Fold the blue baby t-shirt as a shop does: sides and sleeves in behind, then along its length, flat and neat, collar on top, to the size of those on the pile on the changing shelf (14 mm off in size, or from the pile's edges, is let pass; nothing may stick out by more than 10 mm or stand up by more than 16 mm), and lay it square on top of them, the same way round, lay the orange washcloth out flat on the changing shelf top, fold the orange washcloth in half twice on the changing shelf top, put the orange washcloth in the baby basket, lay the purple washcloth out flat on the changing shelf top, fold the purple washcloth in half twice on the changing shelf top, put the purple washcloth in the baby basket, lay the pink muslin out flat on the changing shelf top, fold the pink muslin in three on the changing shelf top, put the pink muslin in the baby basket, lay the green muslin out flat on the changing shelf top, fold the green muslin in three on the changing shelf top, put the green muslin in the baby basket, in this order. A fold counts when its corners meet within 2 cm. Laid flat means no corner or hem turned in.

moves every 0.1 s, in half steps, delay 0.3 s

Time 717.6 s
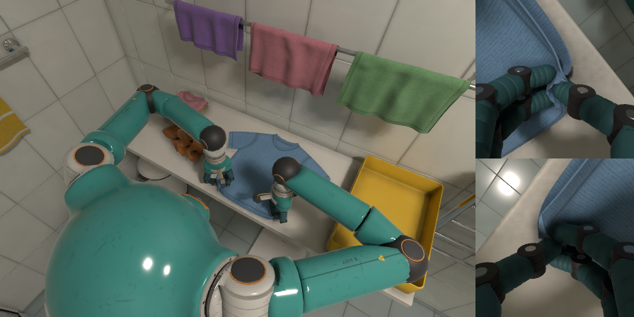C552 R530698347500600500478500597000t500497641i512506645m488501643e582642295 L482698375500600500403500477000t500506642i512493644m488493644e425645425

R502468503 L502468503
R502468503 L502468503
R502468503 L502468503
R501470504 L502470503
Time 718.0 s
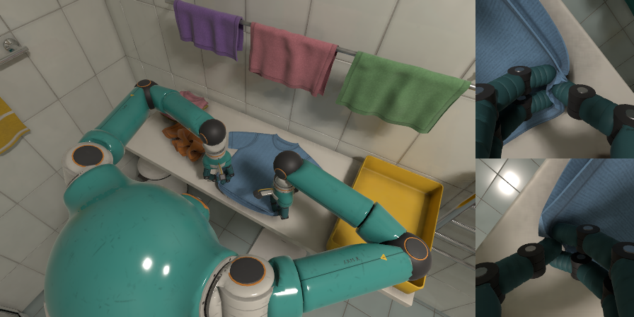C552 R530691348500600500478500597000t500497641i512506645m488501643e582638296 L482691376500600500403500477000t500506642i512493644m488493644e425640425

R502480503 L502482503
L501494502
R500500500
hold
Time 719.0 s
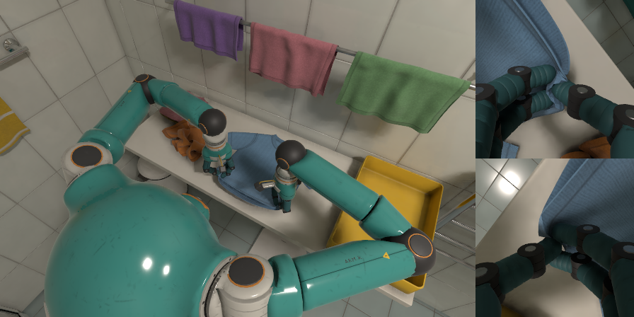C552 R531684349500600500478500598000t500497641i512506645m488501643e582635296 L483684377500600500403500477000t500506642i512493644m488493644e426636425

R510456515 L512456516
R510456515 L510456515e499458498
R507454515 L510452513e496444498
R504454512 L509452511e498452497
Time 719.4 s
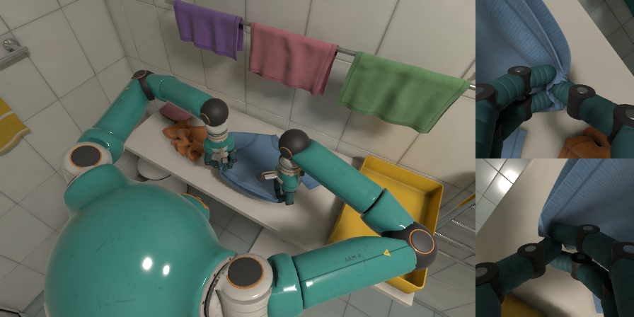C552 R532677352500600500478500598000t500497641i512506645m488501643e582632298 L485677380500600500403500477000t500506642i512493644m488493644e426632425

R505454509e495460504 L506454508
R503452508e496450498 L505452506
R502452503e495456497 L502452503e498460494
R500452500502498499500e493460495 L498452501502500499500e491446492
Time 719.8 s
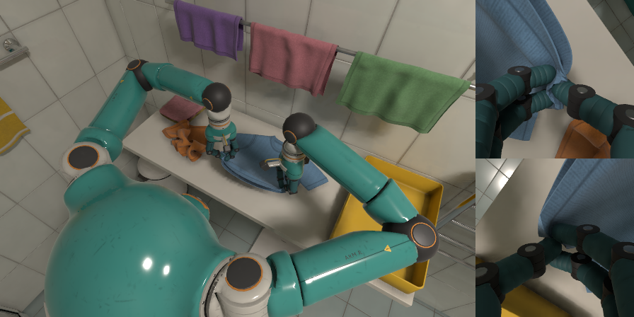C552 R534665355500600500478500597000t500497641i512506645m488501643e581625300 L487665382500600500403500477000t500506642i512493644m488493644e426621424

R500448500505500496500e493452491 L500448500505500496500e493450491
R498452497506500495500t500514492e493460491 L500452497506500495500e498462491
R498450497508500497500 L499450496508500497500
R499450496506500498500 L498448497508500497500e496458488
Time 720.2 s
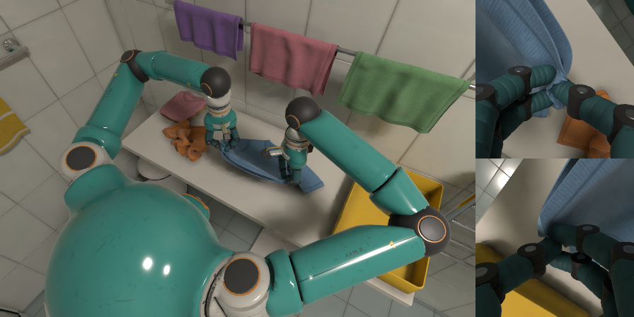C552 R534655355501600502478499597000t500497641i512506645m488501643e579615299 L487655383501600502403502478000t500506642i512493644m488493644e425612423

R498450494505500496500e493464491 L496448495505500496500e490450485
R496448495506500495500e489454486 L496448495505500496500e492454486
R495446494506500495500e489458486 L495448494508500497500e495460484
R497450492506500495500e489462486 L497450492508500497500e492458483
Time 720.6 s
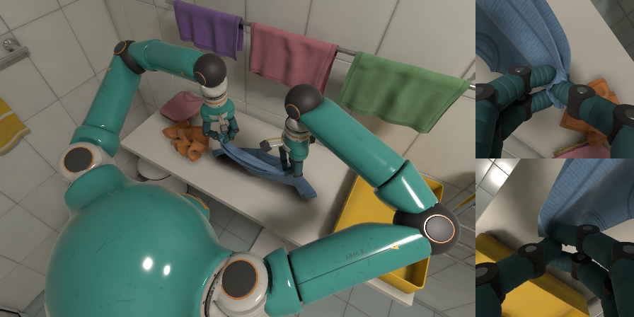C552 R534646355503600506478495597000t500497641i512506645m488501643e578610298 L487645382504600506403505478000t500506642i512493644m488493644e425606421

R497452492506500495500i500485493e488462484 L498450494506500495500e487454480
R494450492509500495500e488464484 L495448491508500494500e485454478
R491452489511500494500 L491452489511500494500e491464482
R492450486512500493500 L490450485512500493500e488456476
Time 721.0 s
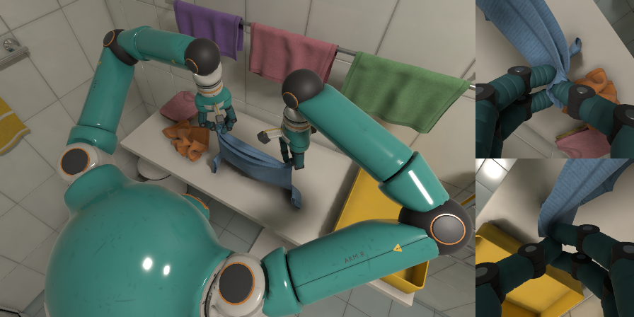C552 R533633353508599512477490597000t500497641i512506645m488501643e575599294 L486633381508599511403510478000t500506642i512493644m488493644e422593416

R491452482512500493500e488468479 L489452480512500493500e479450471
R487452477512500493500e485464471 L487452477512500493500
R484452474511500491500e486468476 L484450477512500493500
R484450474511500491500e487472480 L484450474512500493500
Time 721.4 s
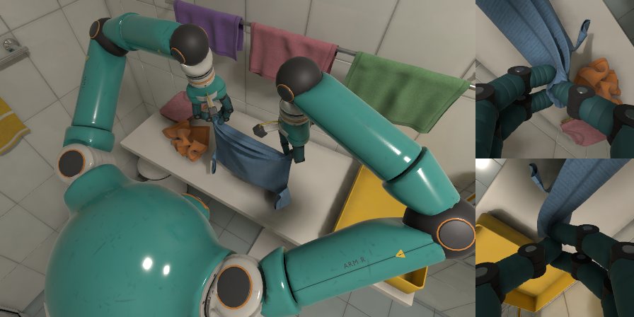C552 R531622351513597520477483596000t500497641i512506645m488501643e573592290 L484622378513597520404517479000t500506642i512493644m488493644e419584411

R486454476511500494500 L486456476511500494500
R490472485 L490472485
L498490494502500499500
Rt500514492
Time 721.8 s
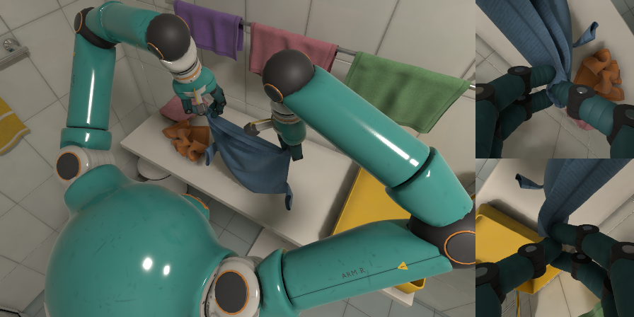C552 R528613346518595527475477594000t500497641i512506645m488501643e571587287 L481613373517595527405523481000t500506642i512493644m488493644e417578407

hold
hold
hold
hold
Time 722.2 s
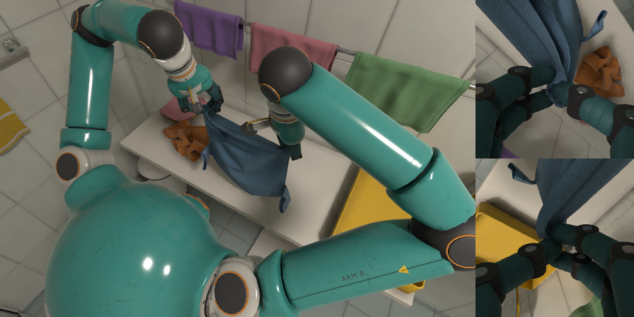C552 R527611345518594529475476594000t500497641i512505645m488501643e570586285 L480611372518594529405524481000t500506642i512493644m488493644e417576405

R500500500
hold
hold
hold
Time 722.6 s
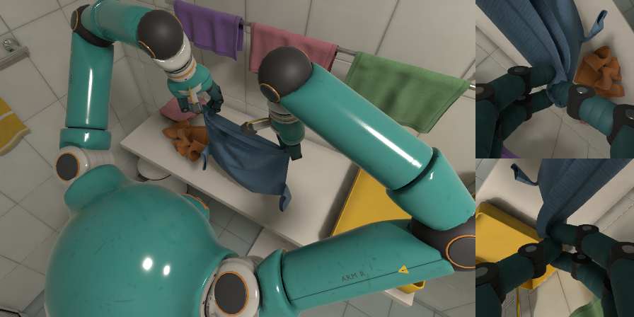C552 R527611345518594529475476594000t500497641i512505645m488501643e570586286 L480610372518594529405524481000t500506642i512493644m488493644e417576405

hold
hold
hold
hold
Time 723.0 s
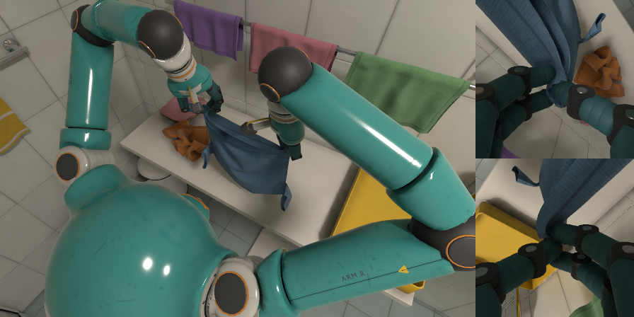C552 R527611345518594529475476594000t500497641i512505645m488501643e570586286 L480611372518594529405524481000t500506642i512493644m488493644e417576405

hold
hold
hold
hold
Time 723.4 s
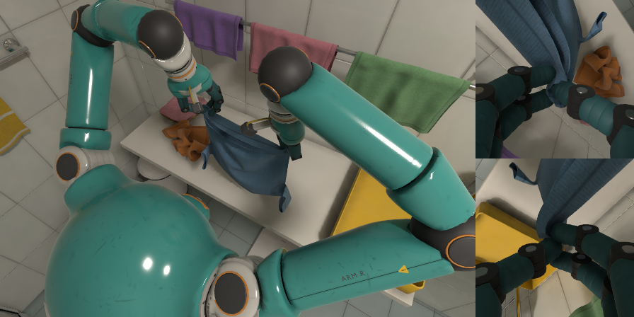C552 R527611345518594529475476594000t500497641i512505645m488501643e570586286 L480611372518594529405524481000t500506642i512493644m488493644e417576405

hold
hold
hold
hold
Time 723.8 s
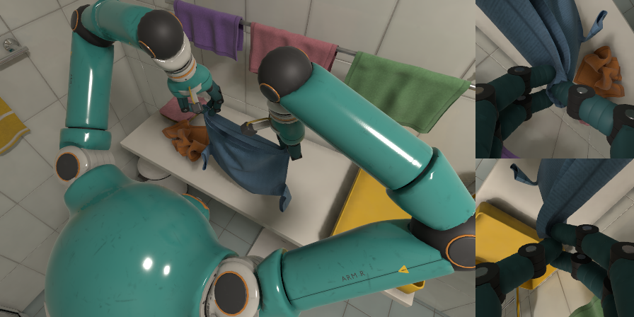C552 R527611345518594529475476594000t500497641i512505645m488501643e570586286 L480611372518594529405524481000t500506642i512493644m488493644e417576405

hold
R489504480502500499500 L487506480502500499500
R477510462503500498500 L476510463
R476514460503500498500 L476512460503500498500t500484491
R481516469503500498500 L483516470
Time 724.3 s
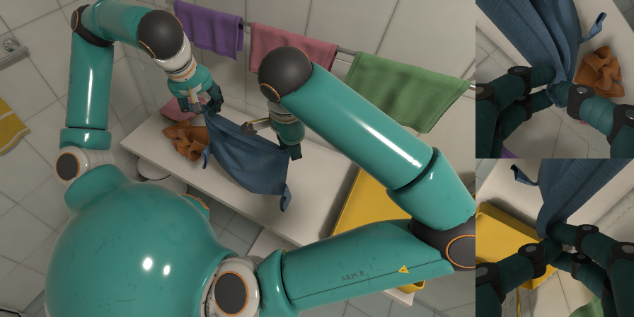C552 R527611343518594529475476594000t500497641i512505645m488501643e570586285 L479611371518594529405525481000t500506642i512493644m488493644e417576405

R489520483 L489520483502500499500e497492492
R497522492502500499500 L494522492502500499500m500514494
R504524505504500499500 L502526503503500498500
R510528515506500498500 L511530517506500498500
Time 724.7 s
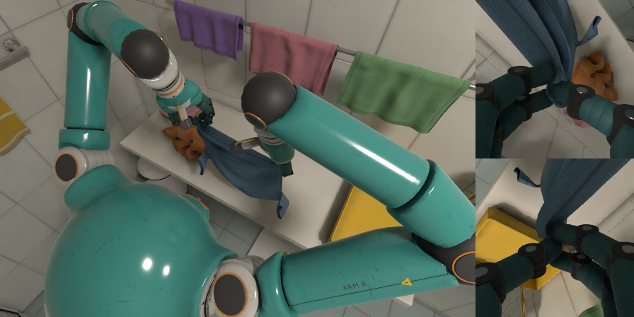C552 R522614337520593531475474593000t500497641i512505645m488501643e570585281 L475614364520593531405526482000t500506642i512493644m488493644e416574403

R517532528505500496500 L517532528506500498500i500514494
R520534535505500496500 L520532535505500496500
R521532537506500498500 L521532537505500496500
R520530535 L520530535t500483491
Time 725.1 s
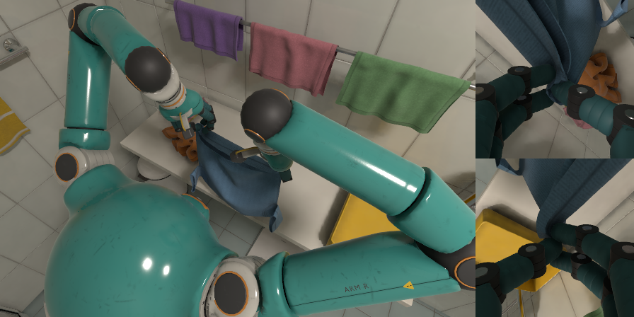C552 R524620339522592534474472592000t500497641i512505645m488501643e571587280 L477620366521592534406528483000t500506642i512493644m488493645e417575404

R522530534503500498500 L521530532503500498500
R522528534503500498500 L522528534503500498500e500518513
R522528534504500499500e507514505 L520528535504500499500e499516511
R520528535504500499500e507512505 L520528535503500498500m500515493e500520513
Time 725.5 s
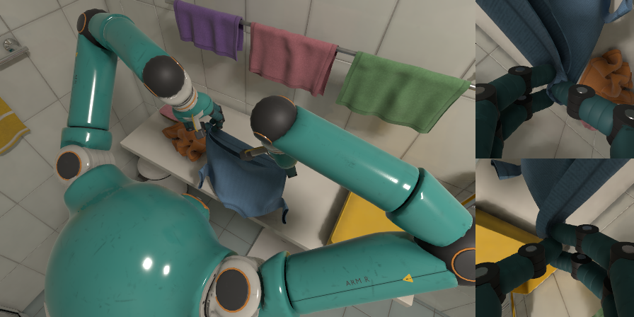C552 R529627347523590537474469592000t500497641i512505645m488501643e574592283 L482627375523590537406531483000t500506643i512493645m488493645e418581409

R520528535503500498500 L522528534503500498500i500515493e501520514
R520530535503500498500 L520530535503500498500
R521530532 L519532533
R521532532 L521532532
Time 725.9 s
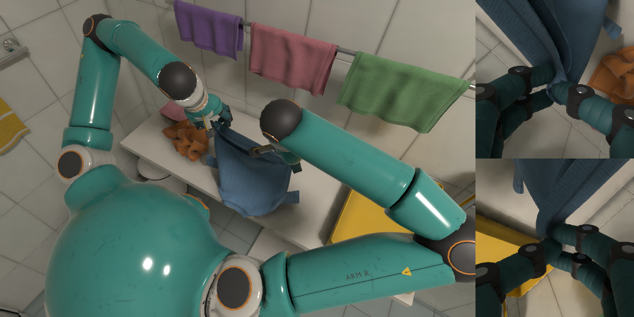C552 R533633354524589538474468591000t500497641i512505645m488501643e575594284 L486633381524589539407533484000t500506643i512493645m488493645e418584411

R519532531503500500500 L521532532502500499500
R519534531 L519532531
R518534532502500499500 L518534532503500500500
R518532532503500498500 L518534532504500499500
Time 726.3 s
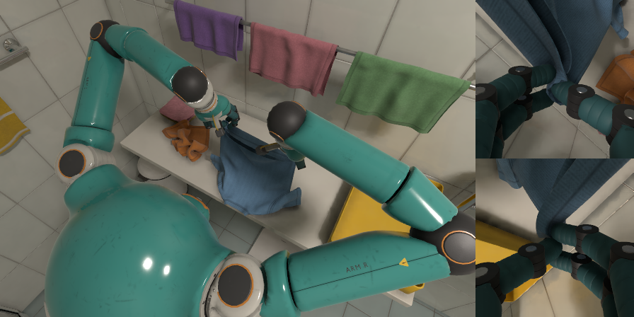C552 R538639361525588539473467591000t500497641i512505645m488501643e576598287 L491639389525588540407533484000t500506643i512493645m488493645e419589414

R519534531 L519534531
R519534531 L519534531
R519536531 L519536531
R519536531502500499500 L517536530502500499500
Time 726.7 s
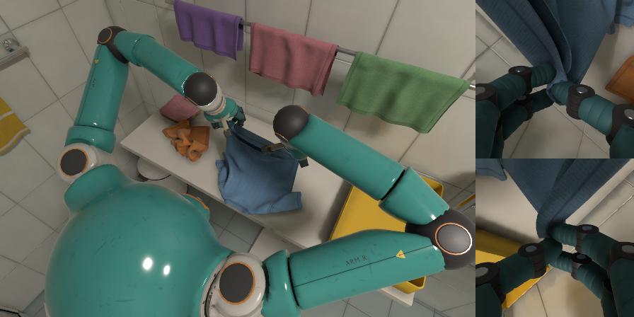C552 R542647368526587541473466590000t500497641i512505645m488501643e578602290 L495647396526587541407534485000t500506643i512493645m488493645e420594417

R517536530 L517536530
R516534526 L517534528502500499500e503514508
R511522517503500500500e501508504 L511522517
hold
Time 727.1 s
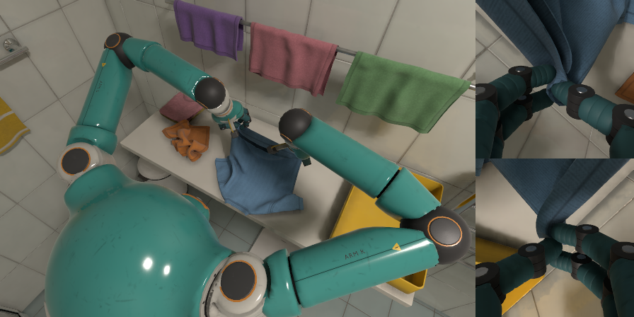C552 R547655376527587541473466590000t500497641i512505645m488501643e579608295 L499655403526587542407535485000t500506643i512493645m488493645e421601420

hold
hold
L500502500
hold
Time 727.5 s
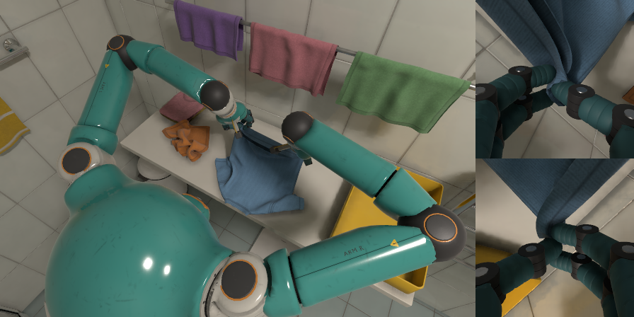C552 R548658378527587542473465589000t500497641i512505645m488501643e579609295 L501658405526587542408535485000t500506643i512493645m488493645e422602420

hold
hold
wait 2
R506512511 L506510511
R512522521 L513522523
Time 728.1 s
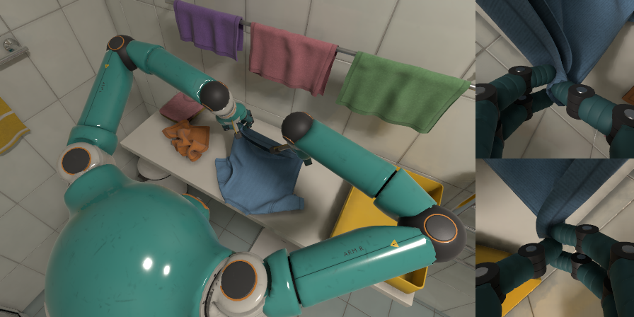C552 R548658378526587542473465589000t500497641i512505645m488501643e579609295 L501658405526587542408535485000t500506643i512493645m488493645e422602420

R517528528 L517528528
R517528528 L516528526
R514528524 L514526524
R514526524 L514526524
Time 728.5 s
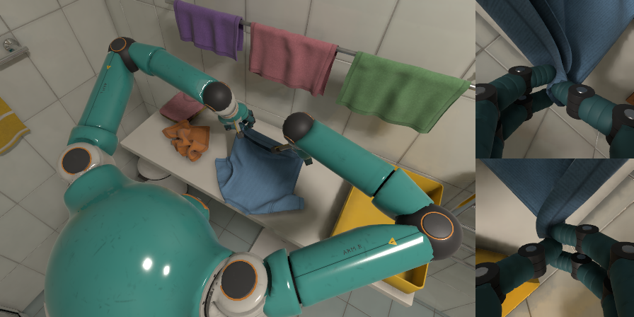C552 R550662381527587542473465590000t500497641i512505645m488501643e579612297 L503662409526587542408535485000t500506643i512493645m488493645e422604421

R516526523 L516526526
R514526524 L514528524
R514528524 L514526524
R516528523 L514528524
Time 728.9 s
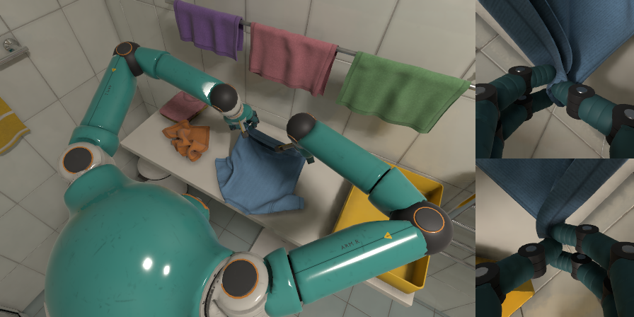C552 R554668387527587542473465590000t500497641i512505645m488501643e579615300 L507668414526587542408535485000t500506643i512493645m488493645e424608422

R514528524 L514528524t500482490
R513528523 L513528523
R515526522500500500500 L513528523
R513526523498500501500e495508517 L513526523498500501500
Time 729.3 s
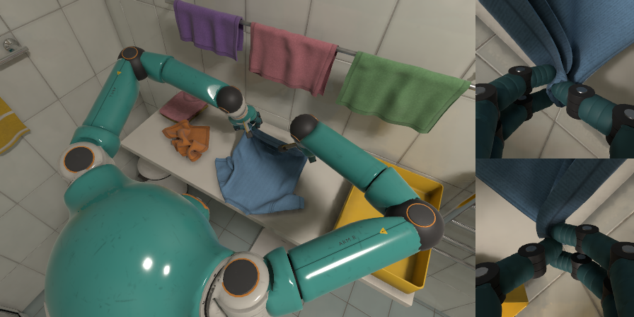C552 R556673391527587542473465590000t500497641i512505645m488501643e579618303 L509673419526587542408535485000t500506643i512493645m488493645e425611423

R513528523497500502500 L513528523
R513528523497500502500 L513530523497502502500
R515530522497500502500 L513528523
R515530522 L513528523496500501500
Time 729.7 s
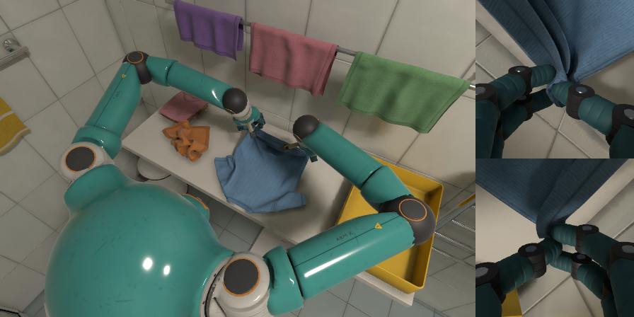C552 R560679397526587541473466590000t500497641i512505645m488501643e578622307 L513680424526587541407534485000t500506643i512493645m488493645e427616423

R512528521497500502500 L512528521
R513526520 L512526521498500501500
R513526520497500502500 L512526521497500502500
R513526520 L512526521
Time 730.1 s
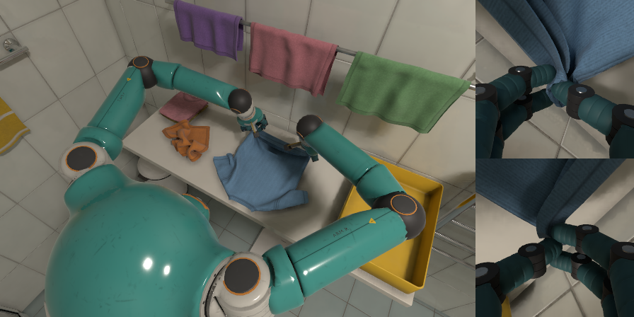C552 R563686401524589539474468591000t500497641i512505645m488501643e577625311 L516686429525589539407533484000t500506643i512493645m488493645e429620424

R513522520496500501500 L513522520497500502500
R513522520492500503500 L512522521494500505500
R513520520492500506500 L512520521491500505500
R512518518494500505500 L511518520492500503500
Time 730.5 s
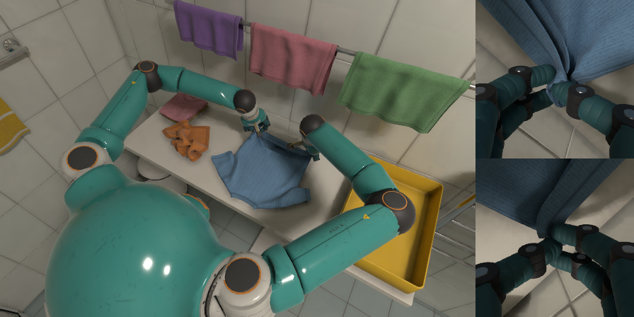C552 R566691405523590537474469591000t500497641i512505645m488501643e576628314 L518691433523590537406531484000t500506643i512493645m488493645e431623423

R506510511 L507510512
hold
R500500500500500500500 L500500500500500500500
hold
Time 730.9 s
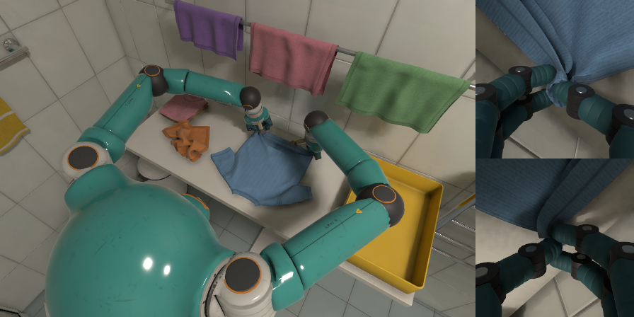C552 R568695409520593532475473593000t500497641i512505645m488501643e573631319 L521695437520593532405527482000t500506643i512493645m488493645e435627423

hold
hold
R500500500502500499500i500486493 L498500501502500499500t500483490i500514493m500514493
R500500500503500498500t500506497i500492497m500497499 L498500501503500498500t500491495i500508496m500508496
R500500500505500496500t500494502i500504500m500508502 L500500500506500498500t500503500i500498500m500498500
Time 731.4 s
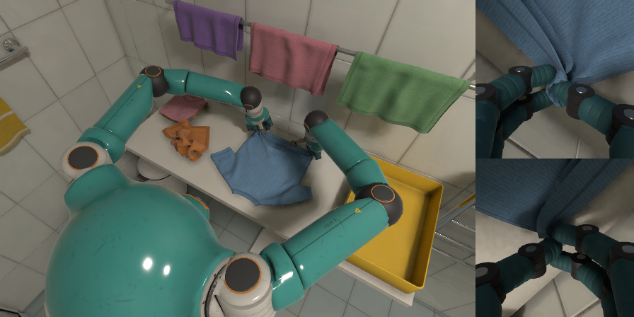C552 R568695409520593532475473593000t500497641i512505645m488501643e573631319 L521695437520593532405527482000t500506643i512493645m488493645e435627422

R500498500505500496500t500489504i500508501m500512503 L500498500506500498500t500509503i500493502m500493502
R501498502506500498500t500481504i500514501m500516503 L502496499505500496500t500515503i500487502m500487502
R501498502506500498500t500489503i500508502m500508502 L501498502505500496500t500510502i500491501m500491501
R502498503506500495500t500492501i500507501m500508501 L504498505506500495500t500507500i500493500m500493500
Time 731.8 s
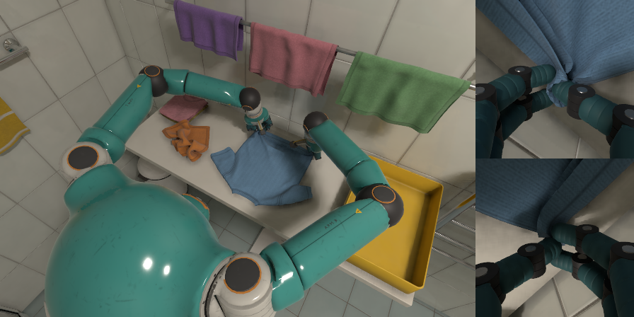C552 R568695409522591534475472592000t500495642i512508645m488505644e574631318 L520695437522591535406529483000t500508643i512492645m488492645e434626423

R505498506508500494500i500504500m500505500 L505498506509500495500t500503500
R507498509509500495500t500497500 L505498509509500495500t500503500i500497500m500497500
R510496513508500497500t500497500i500503500m500503500 L507498512508500497500i500497500m500497500
R511496514508500497500e498494501 L507496515506500495500t500502500i500498500m500498500
